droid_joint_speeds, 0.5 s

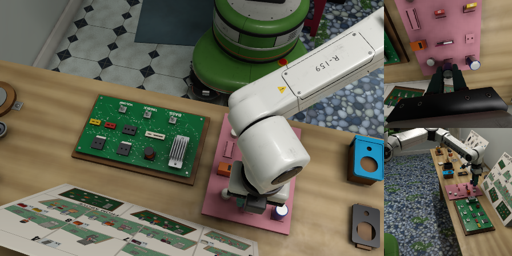R joints -34 96 110 94 85 70 126, 908 -28 846, 0 0 -100, 7 100 0, 24. Torso joints 355. Camera 1109 -104 1499, -46 -8 -89, -15 99 -1

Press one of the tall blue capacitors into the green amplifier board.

[0.17, 0.14, -0.05, 0.14, -0.09, 0.03, -1.47, 1.00, 0.000]
